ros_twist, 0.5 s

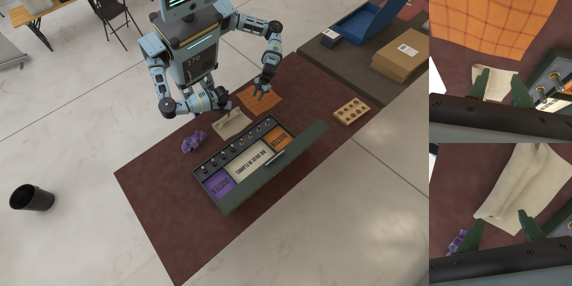R 419 -80 916, 0 0 -100, 69 72 0, 63. L 458 181 923, 0 -34 -94, 100 0 0, 40. Base. Camera 1061 -513 2036, -41 21 -89, 60 80 -9

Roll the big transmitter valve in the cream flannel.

right_twist: {linear: {x: -0.040, y: 0.051, z: -0.021}, angular: {x: 0.00, y: 0.00, z: 0.65}}
right_gripper: {position: 0.066}
left_twist: {linear: {x: 0.000, y: 0.000, z: 0.000}, angular: {x: 0.00, y: 0.00, z: 0.00}}
left_gripper: {position: 0.040}
cmd_vel: {linear: {x: 0.000, y: 0.000}, angular: {z: 0.000}}
